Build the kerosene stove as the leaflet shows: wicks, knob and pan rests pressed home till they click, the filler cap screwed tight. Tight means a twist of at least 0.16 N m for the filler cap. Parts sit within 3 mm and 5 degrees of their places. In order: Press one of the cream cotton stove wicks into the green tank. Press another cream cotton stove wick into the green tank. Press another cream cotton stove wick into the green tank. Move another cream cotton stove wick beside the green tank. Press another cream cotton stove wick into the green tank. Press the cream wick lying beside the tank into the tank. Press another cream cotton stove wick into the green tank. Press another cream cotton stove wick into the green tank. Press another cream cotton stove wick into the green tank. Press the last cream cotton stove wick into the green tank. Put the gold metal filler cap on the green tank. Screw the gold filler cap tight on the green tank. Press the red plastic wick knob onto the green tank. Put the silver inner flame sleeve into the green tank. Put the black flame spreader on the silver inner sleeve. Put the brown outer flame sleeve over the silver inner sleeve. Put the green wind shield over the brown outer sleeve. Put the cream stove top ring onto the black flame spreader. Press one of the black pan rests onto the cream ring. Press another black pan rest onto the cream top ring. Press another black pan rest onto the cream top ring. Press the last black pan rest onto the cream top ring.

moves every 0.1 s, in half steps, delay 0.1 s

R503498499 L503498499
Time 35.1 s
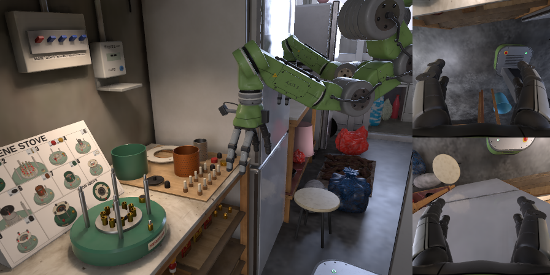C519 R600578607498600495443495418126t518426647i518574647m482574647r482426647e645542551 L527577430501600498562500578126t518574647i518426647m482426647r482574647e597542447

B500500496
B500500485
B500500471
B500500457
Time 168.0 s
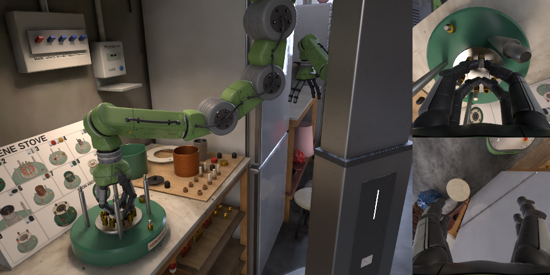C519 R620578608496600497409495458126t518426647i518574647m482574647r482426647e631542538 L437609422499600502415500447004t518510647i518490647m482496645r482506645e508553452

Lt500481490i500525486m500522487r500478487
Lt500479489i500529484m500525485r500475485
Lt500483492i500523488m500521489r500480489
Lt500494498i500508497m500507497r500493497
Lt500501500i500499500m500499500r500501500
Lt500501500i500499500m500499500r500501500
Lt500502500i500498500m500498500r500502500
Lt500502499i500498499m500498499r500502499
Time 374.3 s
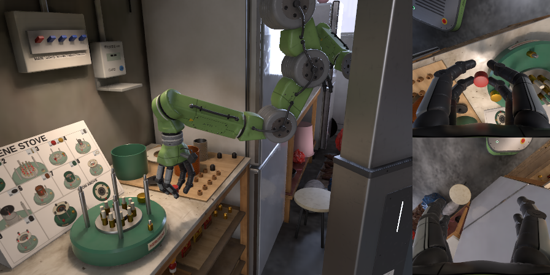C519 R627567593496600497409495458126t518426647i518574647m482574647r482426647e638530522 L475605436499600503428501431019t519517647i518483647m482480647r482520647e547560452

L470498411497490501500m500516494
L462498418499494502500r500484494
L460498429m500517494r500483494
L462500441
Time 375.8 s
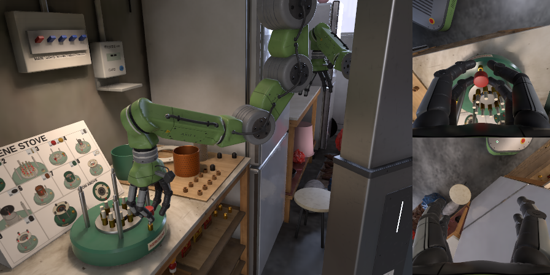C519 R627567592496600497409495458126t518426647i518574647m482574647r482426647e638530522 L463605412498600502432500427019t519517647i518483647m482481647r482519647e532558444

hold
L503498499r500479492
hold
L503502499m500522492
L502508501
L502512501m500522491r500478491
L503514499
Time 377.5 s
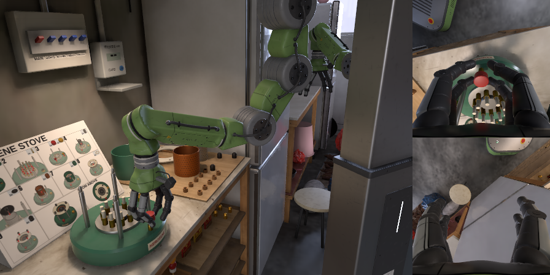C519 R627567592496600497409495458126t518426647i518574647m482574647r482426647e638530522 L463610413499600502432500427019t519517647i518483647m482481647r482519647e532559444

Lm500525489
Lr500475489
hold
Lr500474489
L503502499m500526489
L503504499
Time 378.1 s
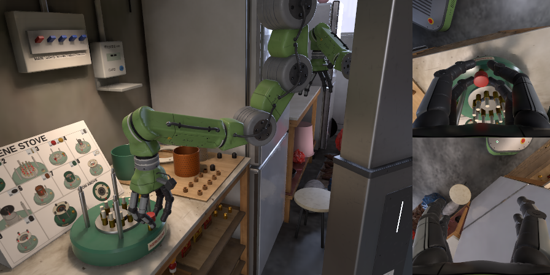C519 R627567592496600497409495458126t518426647i518574647m482574647r482426647e638530522 L463610413499600502432500427019t519517647i518483647m482481647r482519647e532559444

L503506499
Lm500526488
Lr500474489
Lm500527488
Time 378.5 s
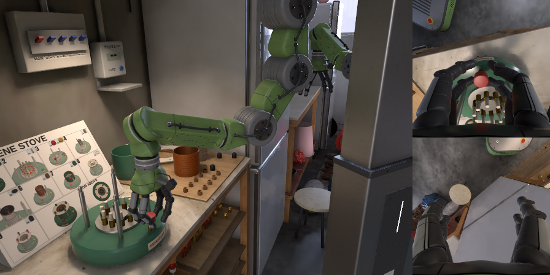C519 R628567593496600497409495458126t518426647i518574647m482574647r482426647e638530522 L463610412498600502432500427019t519517647i518483647m482481647r482519647e532559444

Lr500473488
L502502501
hold
L502500501m500527488
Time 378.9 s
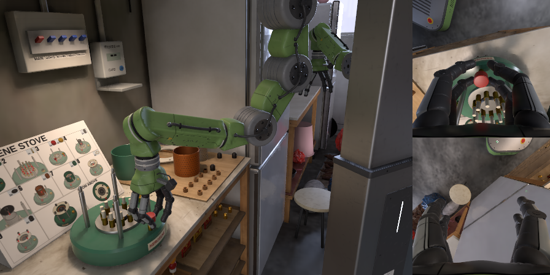C519 R627567592496600497409495458126t518426647i518574647m482574647r482426647e638530522 L463610413498600502432500427019t519517647i518483647m482481647r482519647e533559444

Lr500472488
L500500500
hold
Lm500528488
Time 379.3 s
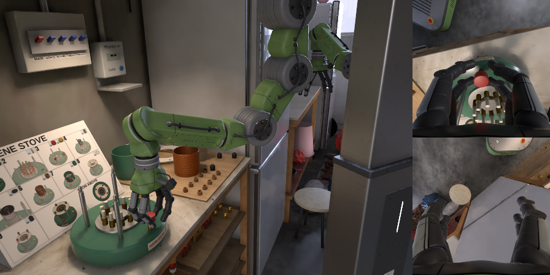C519 R627567592496600497409495458126t518426647i518574647m482574647r482426647e638530522 L463610413499600502432500427019t519517647i518483647m482481647r482519647e532559444

hold
hold
L503502499m500528487r500471487
L503504499
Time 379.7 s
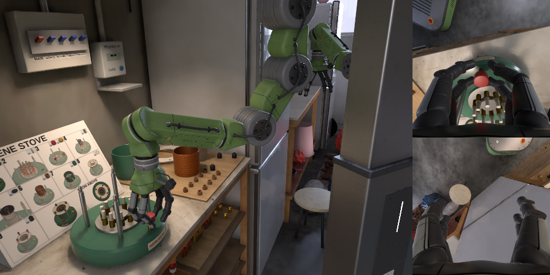C519 R627567592496600497409495458126t518426647i518574647m482574647r482426647e638530522 L463611413499600502432500427019t519517647i518483647m482481647r482519647e532559444

Lm500529487
hold
L503500499
Lr500470487
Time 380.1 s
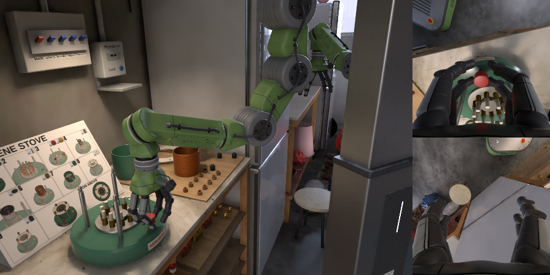C519 R627567592496600497409495458126t518426647i518574647m482574647r482426647e638530522 L463611413499600502432500427019t519517647i518483647m482481647r482519647e532559444

hold
L503502499
L503504499r500470486
Lm500529486
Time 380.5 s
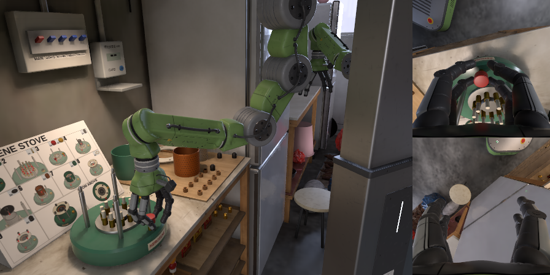C519 R627567592496600497409495458126t518426647i518574647m482574647r482426647e638530522 L463612413499600502432500427019t519517647i518483647m482482647r482519647e532560444

Lm500530486r500469486
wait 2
L503500499r500469485
L503502499
Lr500468485
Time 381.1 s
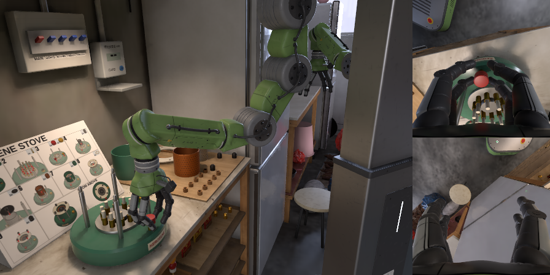C519 R627567592496600497409495458126t518426647i518574647m482574647r482426647e638530522 L463612413499600502432500427019t519517647i518483647m482482647r482519647e533560444

hold
hold
L503502499
hold
L503502499m500531486r500467484
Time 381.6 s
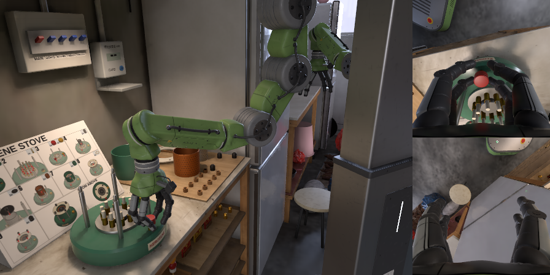C519 R627567592496600497409495458126t518426647i518574647m482574647r482426647e638530522 L463613413499600502432500427019t519517647i518483647m482482647r482519647e533560444

hold
Lm500531485
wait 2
L503502499r500467483
L503504499r500466483
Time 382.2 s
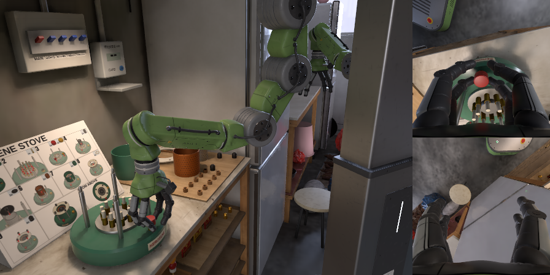C519 R627567592496600497409495458126t518426647i518574647m482574647r482426647e638530522 L463613413499600502432500427019t519517647i518483647m482482647r482519647e533560444

hold
hold
L503504499
L503506499r500466483
hold
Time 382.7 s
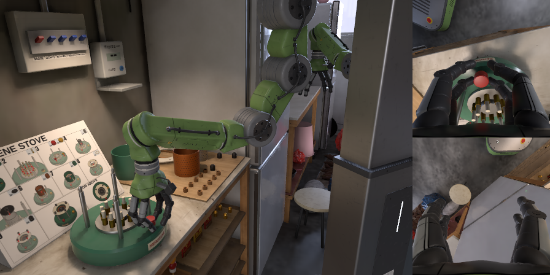C519 R627567592496600497409495458126t518426647i518574647m482574647r482426647e638530522 L463613413498600502432500427019t519517647i518483647m482482647r482519647e533560444

Lm500532485
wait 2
L503508499r500466483
Lm500532484
L503508499r500466483
hold
Lr500465482
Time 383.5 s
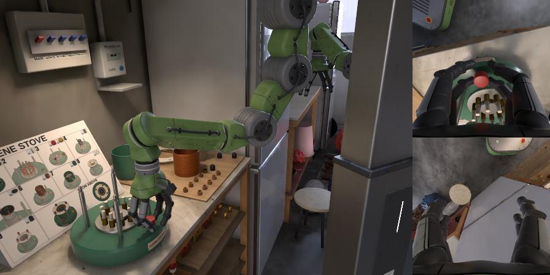C519 R628567593496600497409495458126t518426647i518574647m482574647r482426647e638530522 L463614413498600502432500427019t519517647i518483647m482482646r482518646e532560444

hold
hold
L503510499r500465483
L503512499
Lm500533484
hold
hold
L503514499
L503516499
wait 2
L503508499
L503502499
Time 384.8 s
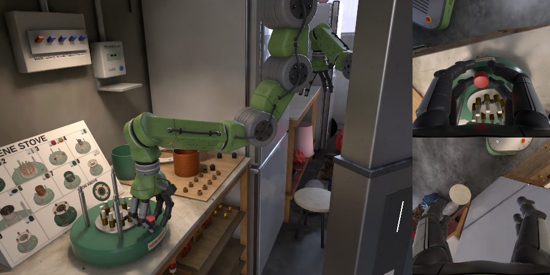C519 R628567593496600497409495458126t518426647i518574647m482574647r482426647e638530522 L463614413497600502432500427019t519517647i518483647m482482646r482518646e533560444

L503502499
hold
Lr500466483
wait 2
L504500498
L504498498
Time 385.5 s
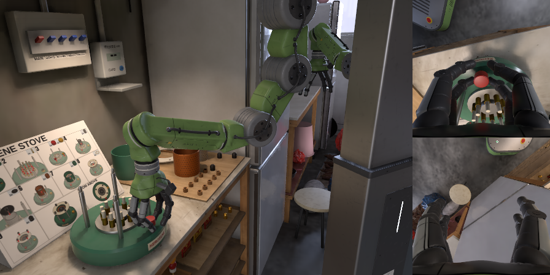C519 R627567593496600497409495458126t518426647i518574647m482574647r482426647e638530522 L463613413498600502432500427019t519517647i518483647m482482646r482519646e532560444

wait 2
Lm500533484
hold
L503498499
L503496499
hold
L504496498
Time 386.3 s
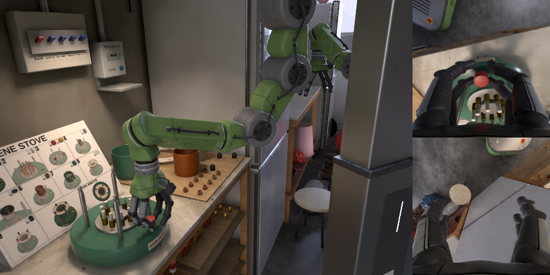C519 R627567592496600497409495458126t518426647i518574647m482574647r482426647e638530521 L463613413499600502432501427019t519517647i518483647m482482647r482518647e532560444

hold
hold
L503496499
L501494498m500534484
hold
Lm500534483
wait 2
L501498498
L503500499
L503500499m500534482r500466483
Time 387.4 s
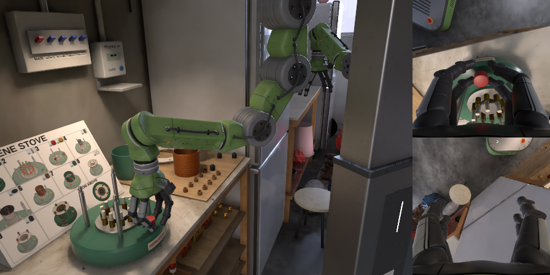C519 R627567592496600497409495458126t518426647i518574647m482574647r482426647e638530522 L463613413499600502432500427019t519517647i518483647m482482647r482518647e532560444

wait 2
Lt500505500i500495500m500529484r500471485
Lt500511500i500489500m500522486r500477487
Lt500512500i500487500m500518488r500482489
Li500491500m500516489r500484490
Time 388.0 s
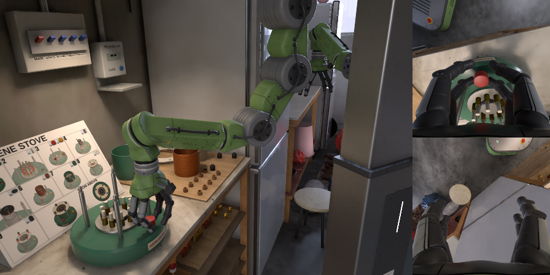C519 R627567592496600497409495458126t518426647i518574647m482574647r482426647e638530522 L463614413499600502432500427034t519525647i518476647m482482645r482519646e532560444

Lm500514492r500486492
Lm500512493r500488494
Lm500510495r500490495
Lm500508496r500492496
Lm500506498r500494498
Lm500504499r500496499
Lm500502500r500498500
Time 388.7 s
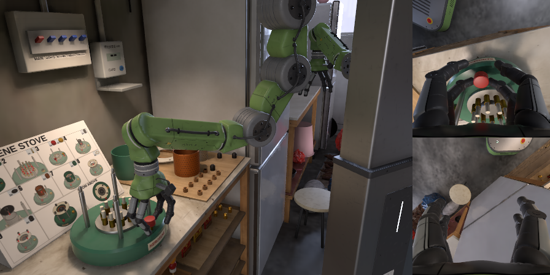C519 R627567592496600497409495458126t518426647i518574647m482574647r482426647e638530522 L463614413499600502432500427045t519531647i518469647m482480643r482520644e532560444

Lm500501500r500501500
Lm500499501r500502501
Lm500497501r500504501
Lm500495501r500505501
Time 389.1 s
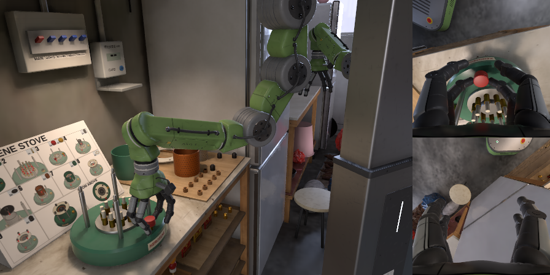C519 R627567592496600497409495458126t518426647i518574647m482574647r482426647e638530522 L463613413499600502432500427045t519531647i518469647m482479644r482522645e532560444

Lm500493502r500507502
Lm500493502r500507502
Lm500495501r500505501
hold
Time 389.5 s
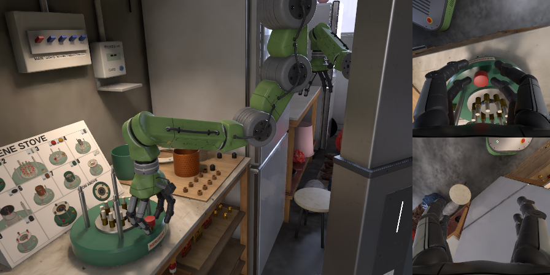C519 R627567592496600497409495458126t518426647i518574647m482574647r482426647e638530522 L463613413499600502432500427045t519531647i518469647m482472646r482528646e532560444

Lm500498500
hold
hold
L501490498
L501478498
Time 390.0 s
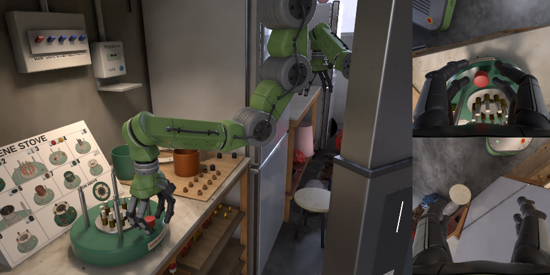C519 R627567592496600497409495458126t518426647i518574647m482574647r482426647e638530522 L463613413499600502432500427046t519531647i518469647m482469646r482531647e532560444

L503468499
L503466499
L503478499
hold
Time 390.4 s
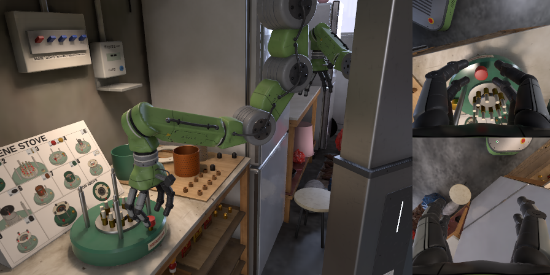C519 R627567592496600497409495458126t518426647i518574647m482574647r482426647e638530522 L463607413498600502432500427046t519531647i518469647m482469646r482531647e532559444

hold
hold
L513496514t500505500i500495500m500495500r500505500
L524490530t500511500i500489500m500489500r500511500
L537486549t500514500i500486500m500486500r500514500
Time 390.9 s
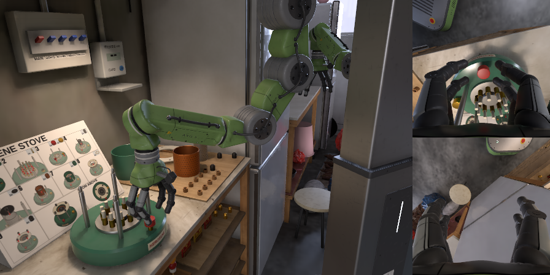C519 R627567592496600497409495458126t518426647i518574647m482574647r482426647e638530522 L465606416498600502432500427055t519536647i518465647m482464647r482535647e534559445

L543484562
L540484576501498498500
L531488587501496498500
L523492594501496498500
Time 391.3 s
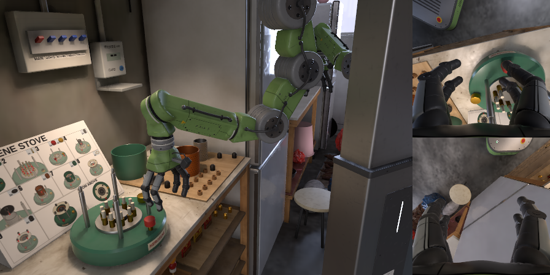C519 R627567593496600497409495458126t518426647i518574647m482574647r482426647e638530521 L473603432499600501433500426075t519546647i518455647m482455647r482545647e544560451

L517494595501494498500r500501500
L516492597503494499500
L516492597502494501500
L516494597
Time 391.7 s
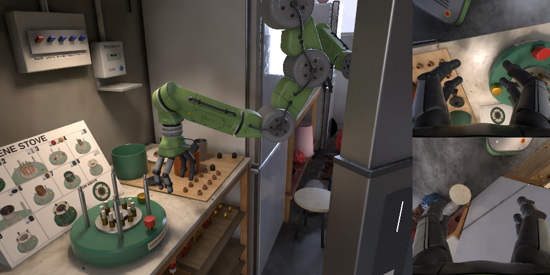C519 R627567593496600497409495458126t518426647i518574647m482574647r482426647e638530521 L476601453498600501436499423075t519546647i518455647m482454646r482546647e550560453

L514494596503496499500
L513494597503494499500
L513496597503494499500
L513500597
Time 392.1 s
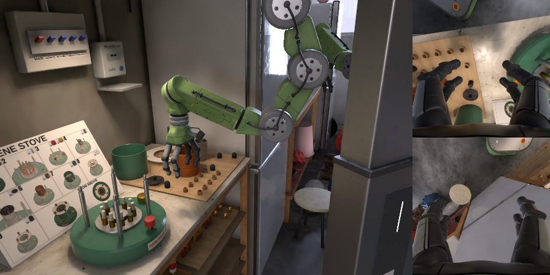C519 R627567593496600497409495458126t518426647i518574647m482574647r482426647e638530521 L479600474498600500439499421075t519546647i518455647m482454646r482546647e549561455

L514500596503498499500
L516498597503496499500
L515496598
L513498597503496499500
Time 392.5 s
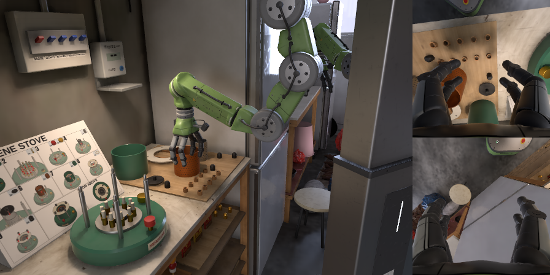C519 R627567593496600497409495458126t518426647i518574647m482574647r482426647e638530521 L482600495499600501441500419075t519546647i518455647m482454646r482546647e545561459

L513496597
L513496597502498501500
L514496596502496501500
L514494596
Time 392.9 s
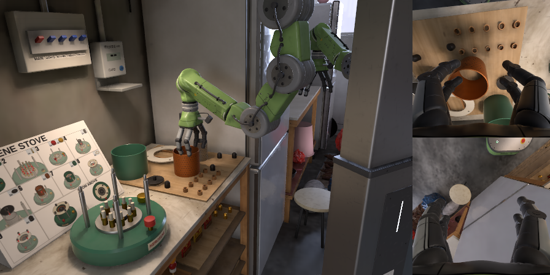C519 R627567593496600497409495458126t518426647i518574647m482574647r482426647e638530521 L485600516498600500443499418075t519546647i518455647m482454646r482546647e539561467

L515494598503498499500
L513496597503498499500
L513498597
L511498598
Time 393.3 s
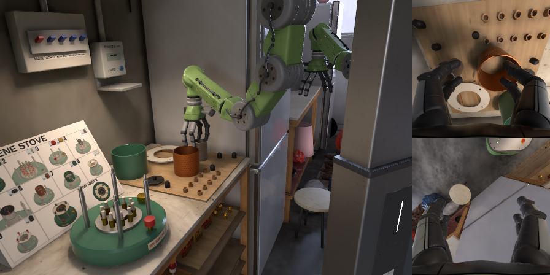C519 R627567593496600497409495458126t518426647i518574647m482574647r482426647e638530521 L488600537499600500444500417075t519546647i518455647m482454646r482546647e533558479

L510498596
L509500586
L509506569
L506514542
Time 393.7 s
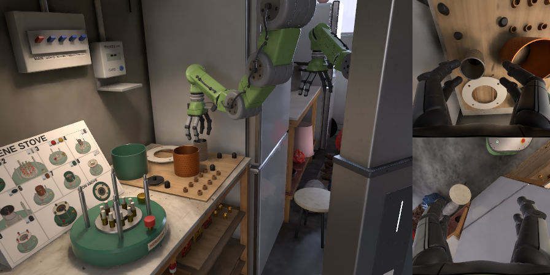C519 R627567593496600497409495458126t518426647i518574647m482574647r482426647e638530521 L490601555499600500444500417075t519546647i518455647m482454646r482546647e530553492

L503518518
L501512503
hold
hold
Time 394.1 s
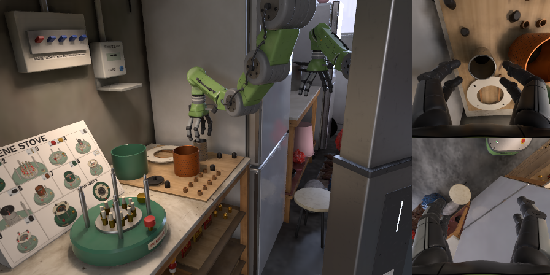C519 R627567593496600497409495458126t518426647i518574647m482574647r482426647e639530521 L491603558499600501444500417075t519546647i518455647m482454646r482546647e530553493

hold
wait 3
L499498497
hold
L499498497
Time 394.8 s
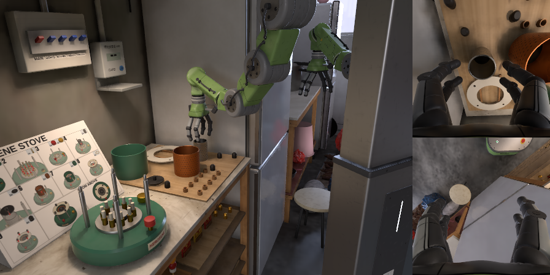C519 R627567593496600497409495458126t518426647i518574647m482574647r482426647e639530521 L490603558499600501444500417075t519546647i518455647m482454646r482546647e529553493

hold
hold
L499510497t500495500i500504500m500505500r500495500
L499522497t500493500i500510500m500510500r500490500
L500530496t500499500i500502500m500502500r500498500
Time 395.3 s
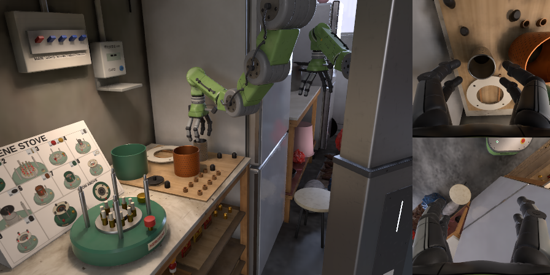C519 R627567593496600497409495458126t518426647i518574647m482574647r482426647e638530521 L490605558499600501444500417071t519543647i518456647m482457646r482543647e529553493

L502530497t500495499i500507499m500507499r500493499
L501526498t499500500i500499500m500498500r500501500
L500516500
L501510498t500502500i500497500
